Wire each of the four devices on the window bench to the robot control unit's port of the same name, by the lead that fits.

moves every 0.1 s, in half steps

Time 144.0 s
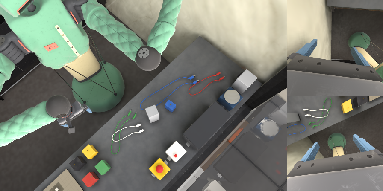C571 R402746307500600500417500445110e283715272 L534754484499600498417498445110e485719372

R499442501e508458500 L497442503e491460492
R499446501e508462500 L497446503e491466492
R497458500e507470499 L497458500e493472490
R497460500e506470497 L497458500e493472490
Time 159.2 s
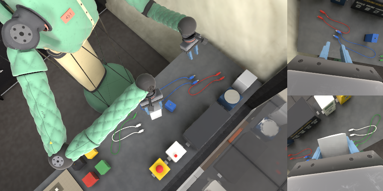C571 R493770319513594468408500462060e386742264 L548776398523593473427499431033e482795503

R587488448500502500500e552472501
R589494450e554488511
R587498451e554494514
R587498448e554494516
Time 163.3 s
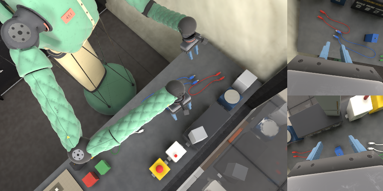C571 R527783319521594473421500439084e406741271 L548776398523593473427499431033e482796503

R461574565500478500500e486536514
R461578565500476500500
R464574560500478500500
R467572557501480501500
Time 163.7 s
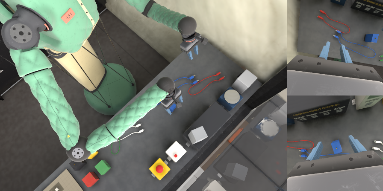C571 R519799332525594476432500427084e402748273 L548776398523593473427499431033e482795503

R474560547500484500500
R478546537500486500500
R485528524500492500500e500510506
R493510510
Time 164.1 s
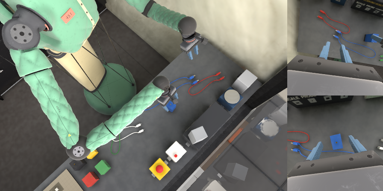C571 R515808338527594478438500422084e399753275 L548776398523593473427499431033e482796503

hold
hold
hold
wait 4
R499518499
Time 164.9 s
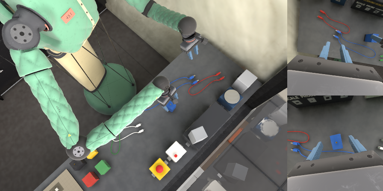C571 R515808338527594478438500422084e399752275 L548776398523593473427499431033e482796503

R500538497
R499554499500502500500
R499556501
R497550500
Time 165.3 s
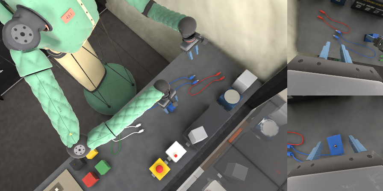C571 R516820338527594478437500422084e398757277 L548776398523593473427499431033e482796503

R497540500e504510510
R497524500
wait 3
R499496501500500500460
R499496501500500500460
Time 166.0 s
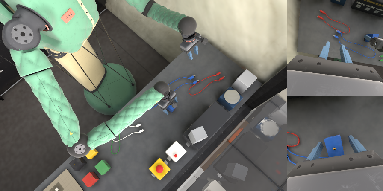C571 R515824337527594478437500422084e398758278 L548776398523593473427499431033e482795503

R499496501500500500460
hold
R497498503500500500460
R497498503500500500460
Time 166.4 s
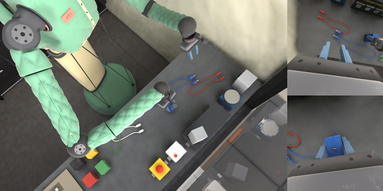C571 R515824337527594478437500422044e398758278 L548776398523593473427499431033e482795503

R499498501500500500460
R499496501500500500460
hold
hold
hold
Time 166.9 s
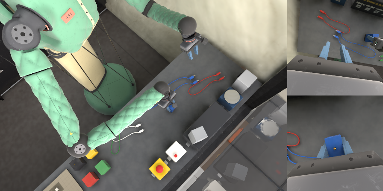C571 R515824337526594479437500422039e398758278 L548776398523593473427499431033e482795503

R499498501500500500490
R499498501500500500490
R499498501500500500490
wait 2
R499488501
R499468501
R500444500
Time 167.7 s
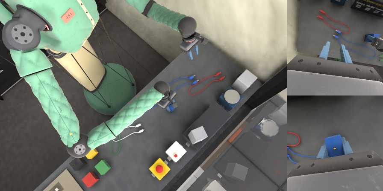C571 R515822337526594479437500422039e398757277 L548776398523593473427499431033e482796503

R500426503
R500412503e518470487
R499404501e520466486
R501400499e520466486
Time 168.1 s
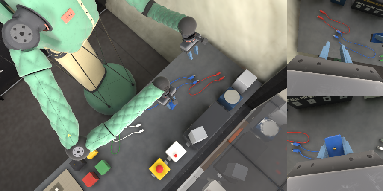C571 R515805337527594479437500422039e399751274 L548776398523593473427499431033e482795503

R508400497e525466488
R528416486e534468494
R555448470e541476504
R575472461e547482512
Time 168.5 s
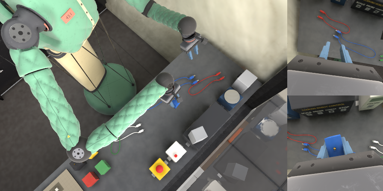C571 R522789334526594479437500422039e405745272 L548776399523593473427499431033e482796503

R582490459e550488518
R584496457499498499500e551490519
R586498455e554490522
R583496458e554488525
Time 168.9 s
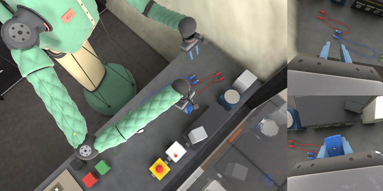C571 R539788324526594479437500422039e414742275 L548776398523593473427499431033e482796503

R584496457e557488528
R583498458e557490530
R582498457e560490533
R576500460e556490535
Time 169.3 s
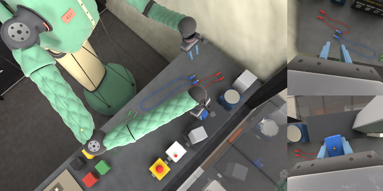C571 R557789315526594479438500422039e425739280 L548776399523593473427499431033e482796503

R566504464e553492535
R548512474e543496531
R527520484
R511518494
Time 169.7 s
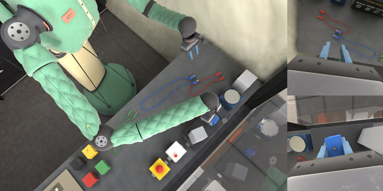C571 R568792309526594479437500422039e431738284 L548776399523593473427499431033e482796503

R501508499
hold
hold
R497504500
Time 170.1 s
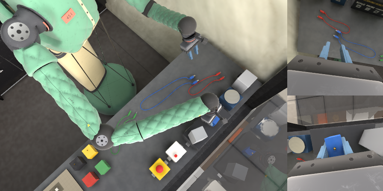C571 R569793309527594479438500422039e432738285 L548776399523593473427499431033e482796503

R500510500
R499514501
R497512500
R497508500
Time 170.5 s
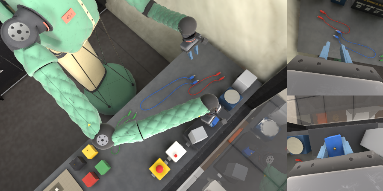C571 R569796309527594479438500422039e432740286 L548776399523593473427499431033e482796503

R497500500
hold
hold
R499496501
hold
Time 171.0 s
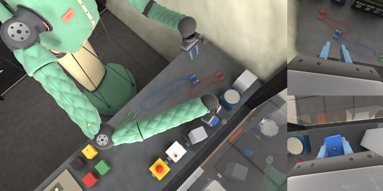C571 R569796309527594479438500422039e432740286 L548776399523593473427499431033e482796503

hold
hold
R497496500500500500524
hold
hold
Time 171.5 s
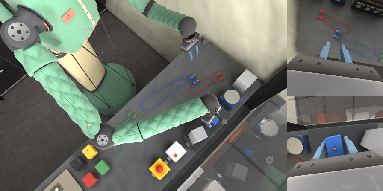C571 R569796309526594479438500422063e432740286 L548776399523593473427499431033e482796503

hold
hold
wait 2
R492480506
R486458511
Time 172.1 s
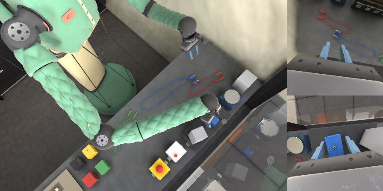C571 R568794309526594479438500422063e431739285 L548776399523593473427499431033e482796503

R488444530499492499500
R492440557500484500500
R507464585500474500500e533490521
R522498600500466500500
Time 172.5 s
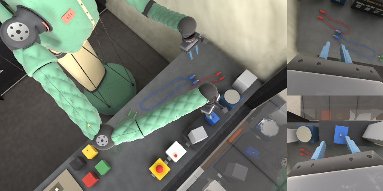C571 R568786322530594482449500414063e433737285 L547776399524593473427499431033e482796503

R532520607500460500500
R534528611500458500500
R534544606501458501500e546518556
R534560609504456501500e547522560
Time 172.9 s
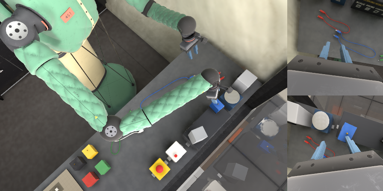C571 R576786344534594489477497403064e442737293 L547776399524593473427499431033e482795503

R534580606506456500500e542530563
R534600603508456500500
R510502490503500500505
hold
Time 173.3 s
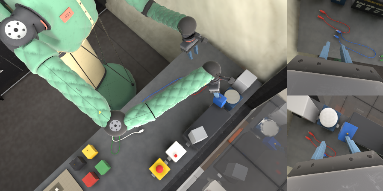C571 R578787350533593487485491401069e448735298 L548777399523594473427498431033e482795502

hold
R490500502508500497496
hold
hold
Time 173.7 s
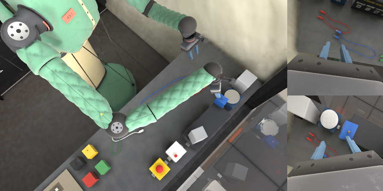C571 R578787350534593489485493401065e447735297 L548776399523593473427498431033e482796503

R494500500 L497498500
hold
hold
hold
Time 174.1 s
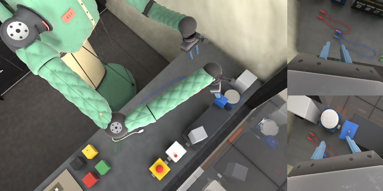C571 R578787350534593490485495401065e447736297 L548776399523593473427498431033e482796503

hold
hold
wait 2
R497502500 L501510479491498492535
R497504500 L507526459481498482500
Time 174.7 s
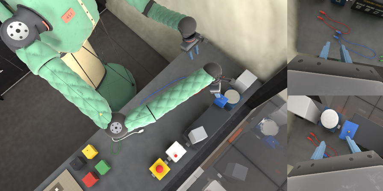C571 R578787350534593490485495401065e447736297 L548777397525592471428499431033e481796503

L509542439471498472500
R496504499 L513548426466496466500
L515554419461494462500
L516554418461494459500
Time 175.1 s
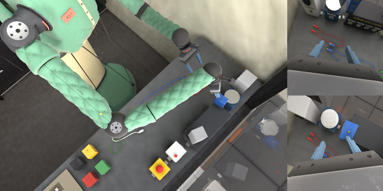C571 R578787350534593490485494401065e447736297 L551787383545576453429498429068e468803504

L517554419461496459500
L519548421461496459500
L525544421461494457500
L533534420461494457500
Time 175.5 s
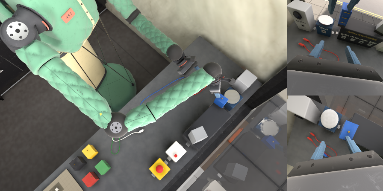C571 R578787350534593490485494401065e447736297 L556798367564546439432499427068e452810499

L544522420461496457500
L553508426464496459500
L553504434473496468500
L549500444481498476500
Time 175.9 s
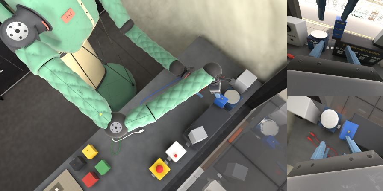C571 R578787350534593490485494401065e447736297 L566801352574513434434499425068e441813480

L549496453489498486500
L548496460493498493500
L546496461
L545496463
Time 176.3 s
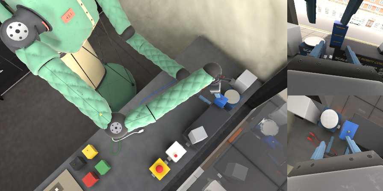C571 R578787350534593490485494401065e447736297 L576802343575504434434500425068e444811466

L539494468
L531496474
L515496487
hold
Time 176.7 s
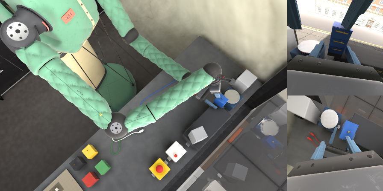C571 R578787350534593490485494401065e447736297 L583802337575504434434499425068e450808460

L500496503
hold
L500496503500500500460
L499496501500500500460
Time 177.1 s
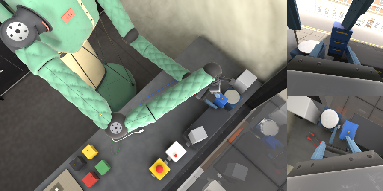C571 R578787350534593490485495401065e447736297 L583801337575504434434500425068e450808460

L499496501500500500460
L499496501500500500460
L500498503500500500460
hold
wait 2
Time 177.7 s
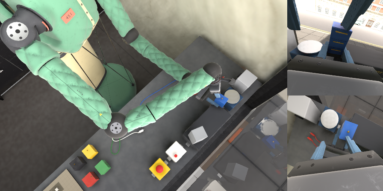C571 R578787350535593490485495401065e447736297 L583801337575504434434499425040e450808460

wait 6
R497500500
R497480500
R497456503501498501500
R502428521503490500500
R506422545503480500500e526468511
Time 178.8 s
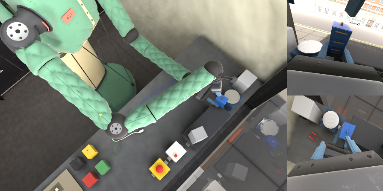C571 R578779351534594492488496401065e447733296 L583801337575504434434499425040e450808460

R512438576504468499500e534474525
R514464592506460500500e536488535
R508486566504472501500 Le521494501
Le530492510
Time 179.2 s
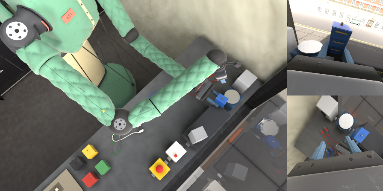C571 R581771366535594503511499401065e453729300 L583801337575504434434499425040e451807461

R499496504501498499500 Le533490515
Le533490512
R500494514500494500500 L496492499e530490510
R506490548501478501500 L494482494e525492500
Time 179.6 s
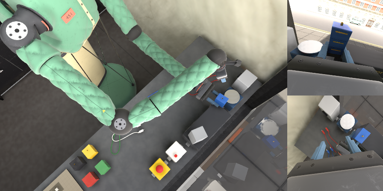C571 R581771367535594504513499401065e453729300 L583801337575504434434500425040e455807465

R509486573504468501500 L488474483e514492483
R508486569504470501500 L478480468e498492459
R503488545503480500500 L470490451e482492438
R499494521 L464496440e474490427
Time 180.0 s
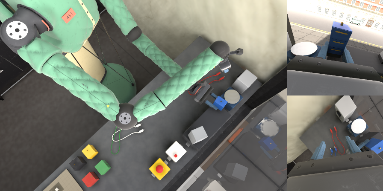C571 R583769380533594513533502405065e458728306 L580798330575504434434499425040e454806460

L464496440e477488430
R497496500 L465496444e482486438
R499496501500498500500 L471500455e487488445
L481502471e494490460
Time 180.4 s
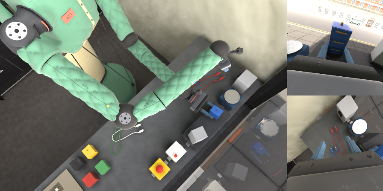C571 R583768380533594514534502406065e458728306 L573798319575504434434500425040e448805450

R499498504500500500500 L488504483e500490472
L493502493e505492480
hold
hold
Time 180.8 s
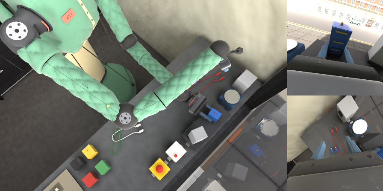C571 R583768380533594514534502406065e458728306 L571800316575504434434500425040e447805447

hold
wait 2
L500494503
R497498500
hold
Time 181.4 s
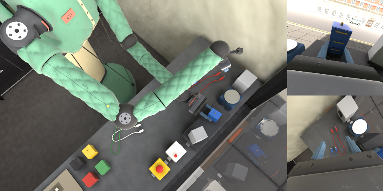C571 R583769380533594514534502406065e458728306 L572800316575504434434500425040e447805447

hold
R499496504
hold
L499498501
L499502501e508492489
L499506501e511492491
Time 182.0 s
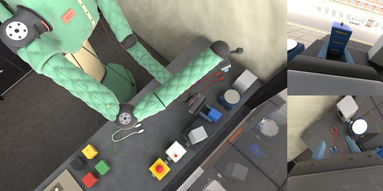C571 R583768380533594514534502406065e458728306 L572800316575504434434500425040e447805447

L499508504e513492493
Le511494491
L500500503
hold
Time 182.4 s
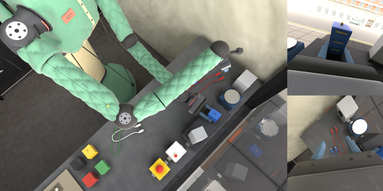C571 R583769380533594514534502406065e458728306 L571801316575504434434499425040e448805448

hold
R499498501500500500468 L500500503500500500526
hold
hold
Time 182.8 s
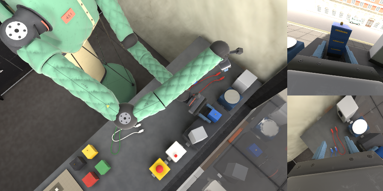C571 R583769380533594514534502406048e458728306 L572802316575504434434499425066e448805448

hold
L497494503
hold
hold
